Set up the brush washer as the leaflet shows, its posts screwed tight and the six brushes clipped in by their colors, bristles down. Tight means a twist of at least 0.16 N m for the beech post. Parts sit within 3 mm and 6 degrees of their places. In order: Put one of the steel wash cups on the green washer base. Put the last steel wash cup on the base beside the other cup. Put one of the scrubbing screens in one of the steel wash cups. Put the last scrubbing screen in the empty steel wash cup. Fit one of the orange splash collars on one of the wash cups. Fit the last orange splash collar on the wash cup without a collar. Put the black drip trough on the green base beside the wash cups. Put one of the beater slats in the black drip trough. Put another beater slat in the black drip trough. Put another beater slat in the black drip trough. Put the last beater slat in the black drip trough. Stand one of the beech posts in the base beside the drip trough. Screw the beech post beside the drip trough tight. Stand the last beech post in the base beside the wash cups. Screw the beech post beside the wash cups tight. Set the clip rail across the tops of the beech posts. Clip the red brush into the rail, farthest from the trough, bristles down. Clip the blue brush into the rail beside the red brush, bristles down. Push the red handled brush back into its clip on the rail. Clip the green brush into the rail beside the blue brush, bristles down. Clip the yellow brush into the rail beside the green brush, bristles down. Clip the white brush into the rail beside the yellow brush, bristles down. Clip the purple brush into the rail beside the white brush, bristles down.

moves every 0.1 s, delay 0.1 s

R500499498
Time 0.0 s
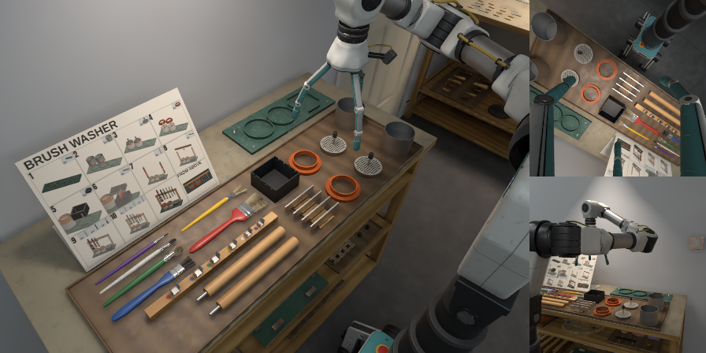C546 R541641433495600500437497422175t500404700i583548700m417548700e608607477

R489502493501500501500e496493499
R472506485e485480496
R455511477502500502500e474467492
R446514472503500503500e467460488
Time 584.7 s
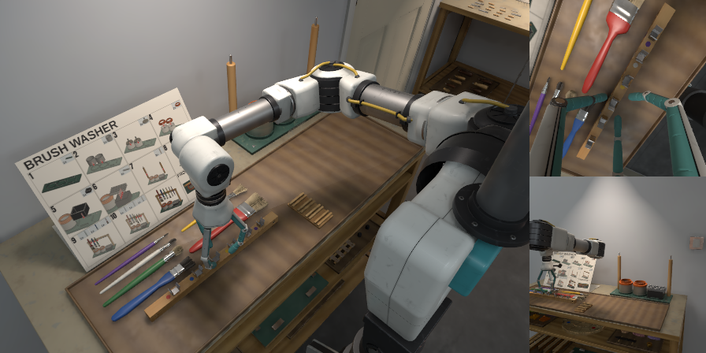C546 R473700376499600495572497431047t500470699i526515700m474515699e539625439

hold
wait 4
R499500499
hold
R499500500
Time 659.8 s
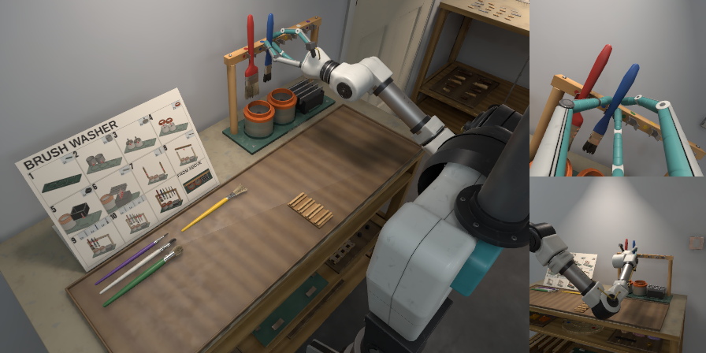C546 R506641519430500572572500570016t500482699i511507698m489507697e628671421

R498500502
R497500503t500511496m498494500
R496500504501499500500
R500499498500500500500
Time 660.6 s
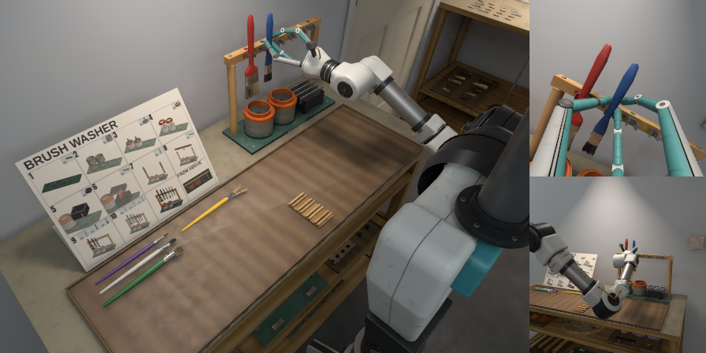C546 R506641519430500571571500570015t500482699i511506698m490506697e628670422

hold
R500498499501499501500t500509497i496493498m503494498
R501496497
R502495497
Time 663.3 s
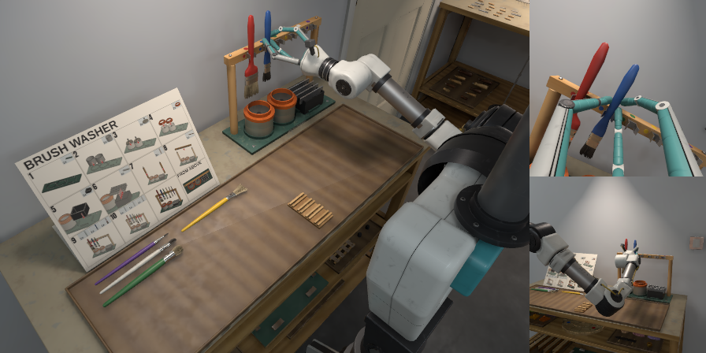C546 R504640522428499570570501572014t500482699i509507698m491507697e629667425

hold
Ri500494499
R499498499t500505499i500497500m500497500
Rt500499500i501500500m499500500
Ri501500500
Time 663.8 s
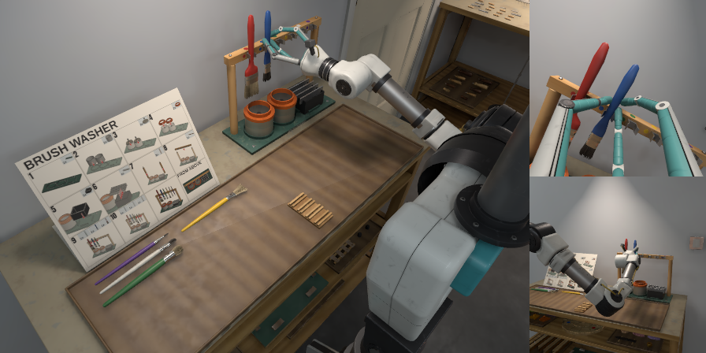C546 R504640522428499570570501572014t500482699i509507698m491507697e629667425

Rt500499500i502501500m498501500
Rt500498500i503501500m498501500
Rt500497500i504502500m497502500
Ri503501500
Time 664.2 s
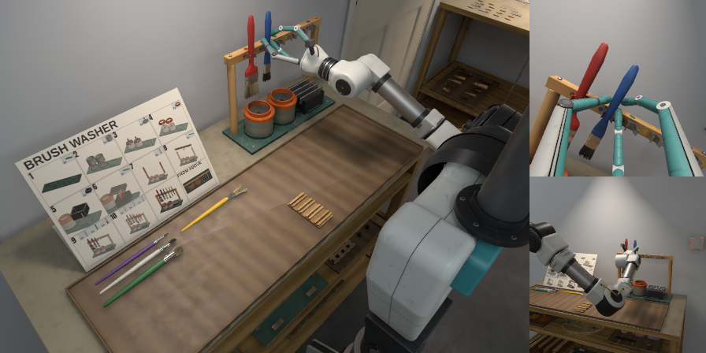C546 R504640522428499570570501572019t500480700i511508698m489508697e629667425

Rt500499500i504502501m496502501
Ri504501501m496502501
Ri505501501m495501502
Rm496501501
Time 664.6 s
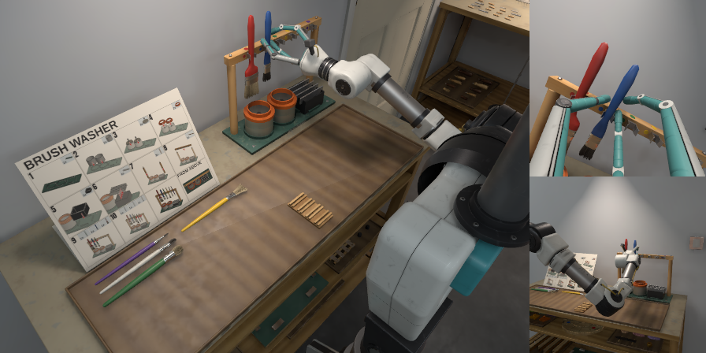C546 R504640522428499570570501572027t500477700i515510699m485510698e629667425

hold
hold
R500497498499501499500m498501501
R500495497499501498500
R499493496498502497500m498501501
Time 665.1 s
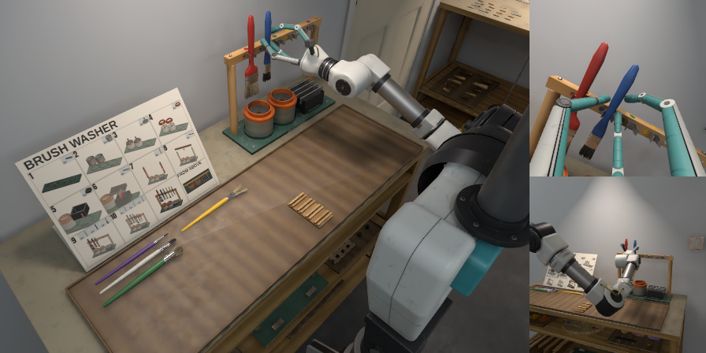C546 R504640522429499570570501571030t500477700i519511699m482511699e628667425

R498491496498503496500m498501501
R498492496497503496500m499500500
R499492496497503497500m501500500
R500494496498502498500
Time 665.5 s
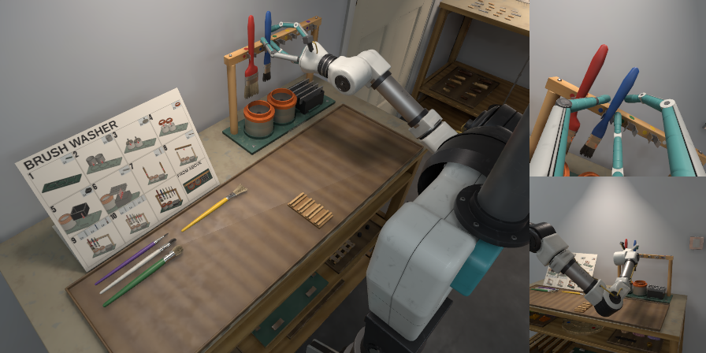C546 R504639521430504572572500570032t500477700i519511699m480512700e625669425

hold
Ri501500501
R500498498
hold
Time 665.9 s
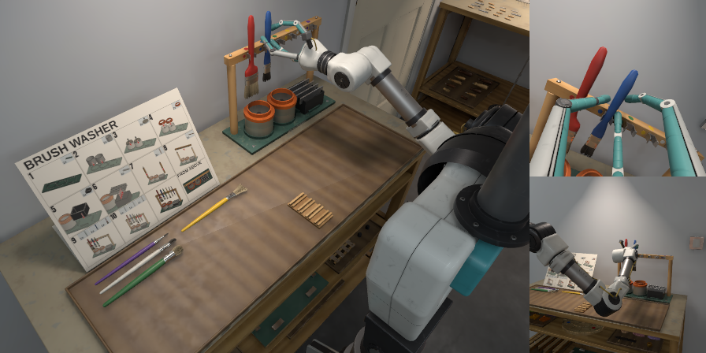C546 R504638521432506573573500568032t500477700i519511700m481511700e624670425

hold
Ri499499500m501499500
R499499499t500505499i493496498m506496498
Rt500509497i488493496m511493496
R499499499t500509497i488493495m511493496
Rt500507498i491494497m508494497
Rt500507499i496494499m505495499
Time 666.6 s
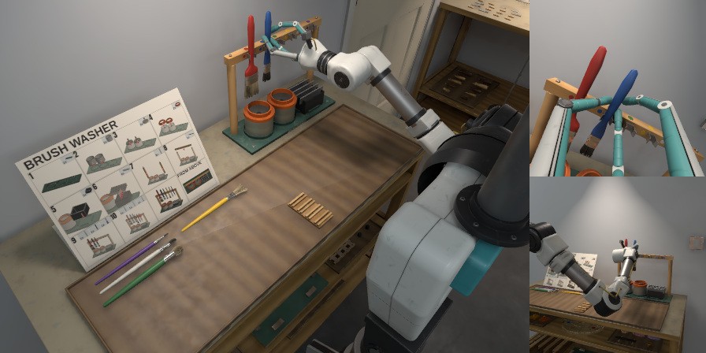C546 R504638521432506573573500568018t500482698i511509698m489508697e624670425

hold
Rt500508498i498493499m504494499
hold
hold
Rm503493498
hold
Ri499492499
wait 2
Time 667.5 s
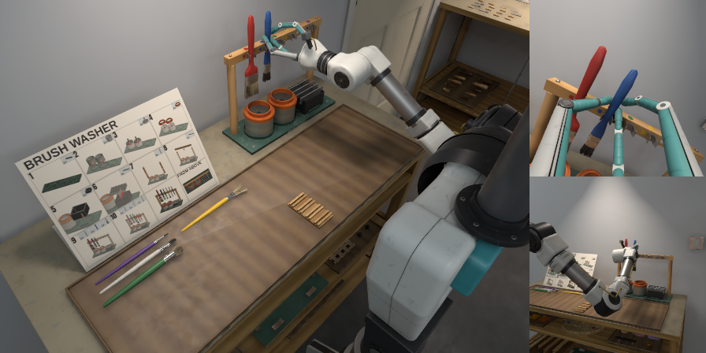C546 R504638521432506573573500568016t500482699i510508698m490508698e624670425

Rt500508498m502493498
R500499498
Ri499494499m501492499
hold
